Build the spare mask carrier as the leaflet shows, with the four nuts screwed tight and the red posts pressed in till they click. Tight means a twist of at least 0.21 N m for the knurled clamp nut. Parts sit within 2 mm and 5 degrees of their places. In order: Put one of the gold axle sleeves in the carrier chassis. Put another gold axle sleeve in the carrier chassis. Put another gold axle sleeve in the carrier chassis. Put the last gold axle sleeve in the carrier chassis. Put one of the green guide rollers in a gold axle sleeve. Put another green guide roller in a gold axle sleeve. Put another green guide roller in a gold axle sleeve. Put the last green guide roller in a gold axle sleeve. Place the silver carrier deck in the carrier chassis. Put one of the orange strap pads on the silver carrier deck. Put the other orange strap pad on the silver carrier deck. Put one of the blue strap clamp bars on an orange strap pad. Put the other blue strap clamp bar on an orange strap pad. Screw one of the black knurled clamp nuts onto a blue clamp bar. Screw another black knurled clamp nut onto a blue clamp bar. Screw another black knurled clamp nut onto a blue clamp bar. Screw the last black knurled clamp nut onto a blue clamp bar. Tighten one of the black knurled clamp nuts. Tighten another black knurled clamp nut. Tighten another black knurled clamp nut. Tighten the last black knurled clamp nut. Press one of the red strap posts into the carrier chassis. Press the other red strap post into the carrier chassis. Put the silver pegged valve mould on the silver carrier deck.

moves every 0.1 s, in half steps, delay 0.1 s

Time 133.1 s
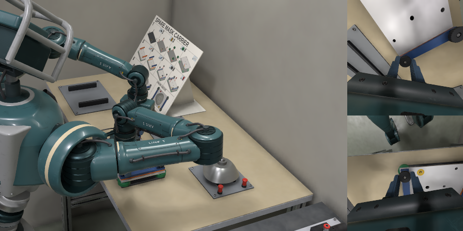C530 R474739569500600500462500592029e530675518 L481738627500600500414500551028e409663638

R501506498500614500500 L498506499500618503500
R501506498502612501500 L498506499500616503500
R500506500502612501500 L498506499500616503500e502510501
R498506499500614500500e499500502 L498506499500618503500
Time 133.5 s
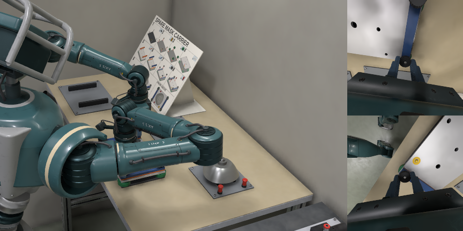C530 R474739569500600500542500591029e530675518 L482738626500600500483500599028e409666639

R498506499501614498500 L498506499500616503500
R498506499501614498500 L497506500500616503500e499512504
R499506502500612500500 L497506500500616503500
R499506502500612500500 L497506500500616503500
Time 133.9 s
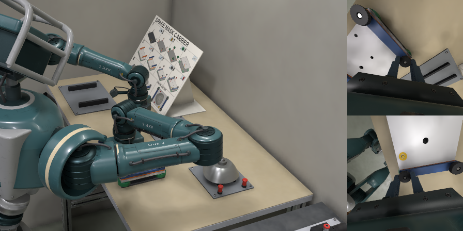C530 R474739568501600499596500529029e529674519 L481738626500600500564499577028e408669640

R499506502500612500500 L497506500500616503500
R499506502500614500500 L497506500500616503500
R499506502501614498500 L497506500500616503500e499506502
R500506503501612498500 L497506500500618503500
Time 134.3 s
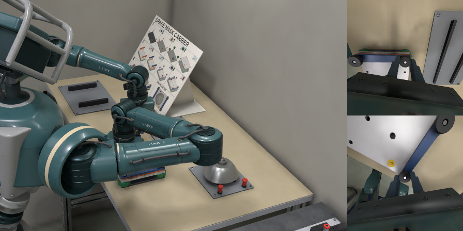C530 R474739568500600499586500449029e529676519 L481738626501600501600499502028e408671640

R500506503502612501500e498498499 L497506500500616503500
R500506503502614501500 L497506500500616503500e502510501
R500506503500612500500 L497506500500616503500
R500506503500612500500 L499506502500616503500
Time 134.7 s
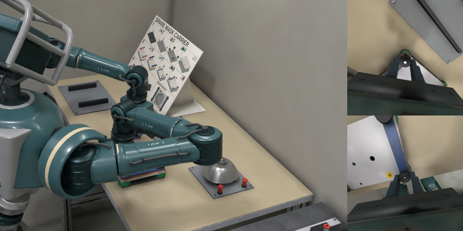C530 R473739569500600500510500401029e529674519 L481738626502600500558499419028e407672641

R502506504500606500500 L499506502500608503500
R500506503500568500500 L500506500500568503500
L500506500500526503500
hold
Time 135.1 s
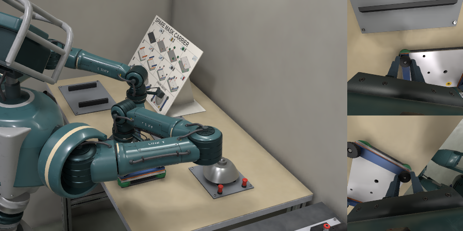C530 R473739569500600500461499408029e529675519 L481738626501600500510500401028e407674641

hold
R500504500500452500510 L498504499502452501510
R500502500500402500507 L498502499500404500508e501490498
R501500498500384500500 L500498500500384500500
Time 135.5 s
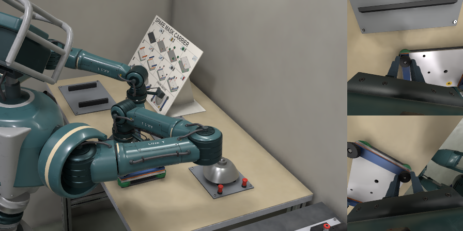C530 R473739569500600500495499400036e529676519 L481738626501600500543500410036e407673641

R500496497500382500500 L500496500500382500500
R501498496500382500500 L502498501500384500500
R502500497500382500500e500496497 L502500501500384500500
R503500500500380500500 L500500500501382498500
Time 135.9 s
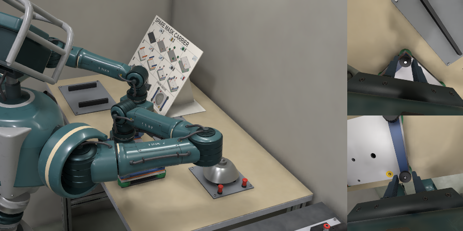C530 R473739568500600500566500425036e530676518 L481738626500600500593500464036e408671641

R501500498498380499500 L501500498501384498500e507486495
R501502498498382499500 L500500500500384500500
R503500500500382500500e500494497 L500500500500382500500
R504500501499382502500 L500502500501384498500
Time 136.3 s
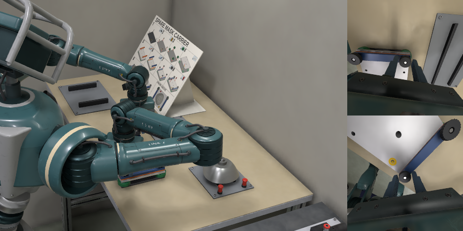C530 R474739568501600499600499504036e530675518 L481738626500600501587500549036e408669640

R502500501500380500500 L500500500501384498500
R502500501500380500500 L500498500500384500500e504484495
R502500501500382500500 L500500500500384500500
R502502501498382499500 L502502501501384498500
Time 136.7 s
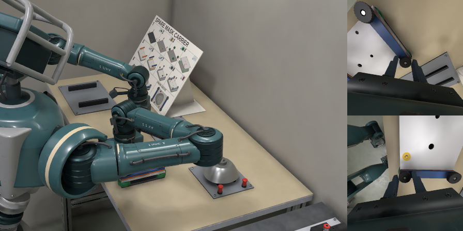C530 R474739569501600500560500580036e530675518 L481738626499600500519500598036e409666639

R500502503498382499500e499496504 L502502501501384498500
R500500503500382500500 L500498500501384498500
R500500503500382500500 L500498500501382498500
R499500502500382500500 L500502500500384500500
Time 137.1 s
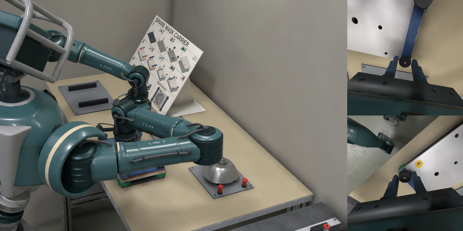C530 R475739569501600501476499597036e530675518 L481738626499600500437500578036e409664638

R498500503500382500500e499496502 L499500502498384499500e501482493
R499500502498382499500 L499498502500384500500
R499498502498382499500 L500498500500384500500
R499500502499382502500 L500500500501384498500
